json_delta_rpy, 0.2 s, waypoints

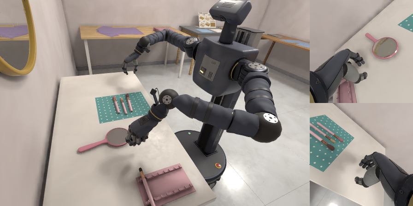R 453 -368 900, 1 5 -100, 100 -4 0, 39, tips 15 20 125, 21 74 125, 4 74 126, -12 75 122, -27 77 109. L 623 209 874, 0 0 -100, -100 8 0, 28, tips 15 -26 124, 24 -68 126, 6 -68 125, -10 -40 66, -22 -39 59. Base. Camera 799 629 1382, -40 -72 -57, -89 44 8

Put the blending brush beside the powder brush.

{"right": {"position": {"x": -0.1, "y": -0.1, "z": -0.3}, "thumb": {"thumb_x": -0.5, "thumb_y": 0.2, "thumb_z": -0.2}, "index": {"index_x": 0.0, "index_y": -0.1, "index_z": -0.1}, "ring": {"ring_x": 0.0, "ring_y": -0.3, "ring_z": 0.0}, "little": {"little_x": 0.1, "little_y": -0.1, "little_z": 0.0}}, "left": {"position": {"x": 11.8, "y": 52.0, "z": 1.9}, "rotation": {"roll": 0.0, "pitch": 0.0, "yaw": 0.5}, "thumb": {"thumb_x": 0.2, "thumb_y": 0.0, "thumb_z": 0.0}, "index": {"index_x": 0.0, "index_y": -0.7, "index_z": 0.0}, "middle": {"middle_x": -0.1, "middle_y": 0.7, "middle_z": 0.0}, "ring": {"ring_x": 0.0, "ring_y": 0.0, "ring_z": 0.2}, "little": {"little_x": 0.2, "little_y": 0.0, "little_z": 0.0}}, "base": {"forward": 0.1, "left": 0.0, "turn_left": 0.0}}
